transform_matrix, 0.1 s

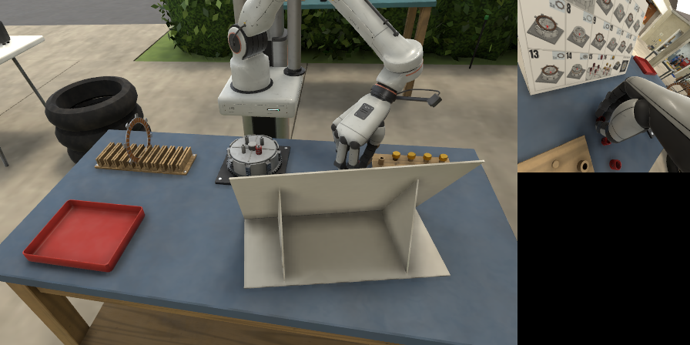R 552 397 30, 0 0 -100, 70 -71 0, 8, tips 21 52 176, 33 81 178, 8 81 177, -14 61 79, -31 59 72. Base. Camera 1304 316 636, -75 -19 -64, -19 98 -7
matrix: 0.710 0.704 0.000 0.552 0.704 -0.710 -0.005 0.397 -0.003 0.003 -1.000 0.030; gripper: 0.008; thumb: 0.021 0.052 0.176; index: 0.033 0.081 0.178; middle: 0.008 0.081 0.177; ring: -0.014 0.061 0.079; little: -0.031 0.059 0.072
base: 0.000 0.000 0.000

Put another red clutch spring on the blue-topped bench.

matrix: 0.710 0.704 0.001 0.552 0.704 -0.710 -0.004 0.398 -0.003 0.004 -1.000 0.027; gripper: 0.000; thumb: 0.024 0.062 0.173; index: 0.033 0.075 0.176; middle: 0.008 0.077 0.176; ring: -0.014 0.060 0.079; little: -0.030 0.059 0.073
